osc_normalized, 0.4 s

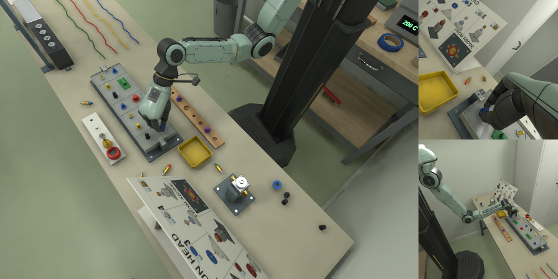R 679 99 82, 4 3 -100, 84 55 5, 0, tips 19 43 148, 22 68 150, 8 54 76, -13 52 68. Camera 744 554 799, -24 -41 -88, -90 44 4

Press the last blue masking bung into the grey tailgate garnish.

[0.000, 0.001, -0.086, 0.000, 0.000, 0.000, 1.00, 0.000, 0.000, 0.000, 0.000, 0.000, 0.000, 0.000, 0.000, 0.000, 0.000, 0.000, 0.000]
